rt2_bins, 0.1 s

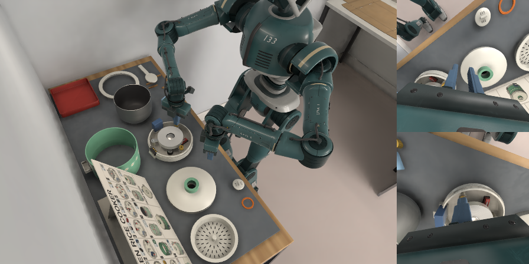R 437 -44 76, 0 0 -100, -49 87 0, 0. L 422 200 144, 0 0 -100, 72 70 0, 24. Base. Camera 806 659 1046, -35 -50 -79, -86 52 5

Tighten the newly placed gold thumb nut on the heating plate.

0 128 128 128 128 128 83 255 128 128 128 128 128 128 200 128 128 128
